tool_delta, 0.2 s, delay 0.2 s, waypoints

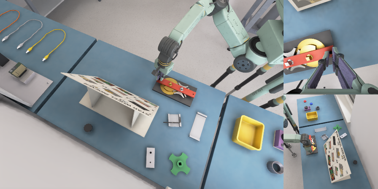R 121 715 425, 0 100 -1, -74 1 67, 8. Base. Camera 776, 2 92 40, 100 -2 0

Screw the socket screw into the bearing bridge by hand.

R500497502501499537499 B500500500
